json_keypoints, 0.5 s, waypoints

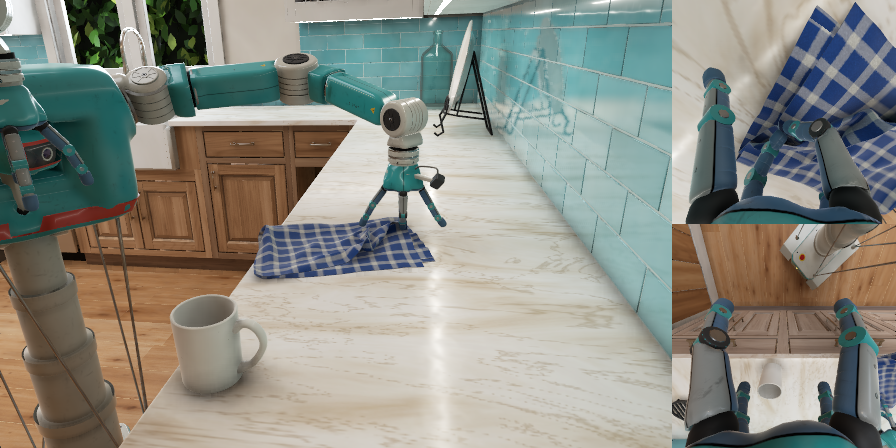R 418 1 232, 0 0 -100, 0 100 0, 126, tips 0 -73 123, 72 0 123, 0 72 123, -72 0 123. L 451 624 38, 0 0 -100, 75 -66 0, 0, tips 0 8 121, 81 0 120, 0 -4 119, -80 0 120. Camera 1141 -23 401, -77 53 -36, 58 81 -3
{"right": {"points": [418.7, 0.8, 352.5, 418.5, -72.3, 232.5, 418.4, 73.8, 232.4], "thumb": [0.0, -72.5, 123.2], "index": [72.4, 0.0, 123.3], "middle": [0.0, 72.4, 123.3], "ring": [-72.4, 0.0, 123.3]}, "left": {"points": [451.6, 623.4, 158.2, 458.8, 616.9, 38.2, 443.8, 630.1, 38.2], "thumb": [0.0, 7.8, 121.1], "index": [80.7, 0.0, 120.2], "middle": [0.0, -4.3, 118.7], "ring": [-80.2, 0.0, 120.1]}}

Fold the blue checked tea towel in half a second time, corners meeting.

{"right": {"points": [418.6, 0.8, 352.7, 418.4, -72.2, 232.7, 418.3, 73.8, 232.7]}, "left": {"points": [450.3, 624.6, 160.2, 457.3, 618.0, 40.2, 442.3, 631.2, 40.2], "thumb": [0.0, -9.8, 108.0], "index": [85.2, 0.0, 117.1], "middle": [0.0, 17.3, 101.8], "ring": [-77.3, 0.0, 121.3]}}
